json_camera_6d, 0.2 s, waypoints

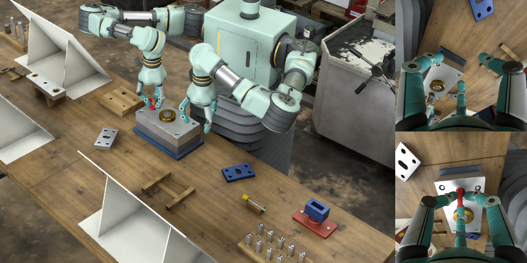R -153 -105 1912, -3 79 62, 99 -8 15, 21, tips 0 -16 147, 14 8 146, -21 11 149. L 13 -34 1757, -1 78 63, 35 59 -73, 76, tips 0 46 147, 40 -23 147, -40 -23 147. Camera 1243, 1 -78 -63
{"right": {"position": [-0.153, -0.105, 1.912], "rotation": [-0.169, -0.611, 0.774, 0.985, -0.084, 0.149], "gripper": 0.021, "thumb": [0.000, -0.016, 0.147], "index": [0.014, 0.008, 0.146], "middle": [-0.021, 0.011, 0.149]}, "left": {"position": [0.013, -0.034, 1.757], "rotation": [0.938, -0.210, 0.275, 0.346, 0.592, -0.728], "gripper": 0.076, "thumb": [0.000, 0.046, 0.147], "index": [0.040, -0.023, 0.147], "middle": [-0.040, -0.023, 0.147]}}

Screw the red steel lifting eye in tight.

{"right": {"position": [-0.156, -0.104, 1.911], "rotation": [0.411, -0.555, 0.723, 0.911, 0.268, -0.312], "gripper": 0.017, "thumb": [0.000, -0.016, 0.147], "index": [0.014, 0.008, 0.146], "middle": [-0.017, 0.002, 0.146]}, "left": {"position": [0.012, -0.034, 1.757], "rotation": [0.938, -0.210, 0.275, 0.346, 0.592, -0.728], "gripper": 0.076, "thumb": [0.000, 0.045, 0.147], "index": [0.040, -0.024, 0.147], "middle": [-0.041, -0.023, 0.147]}}
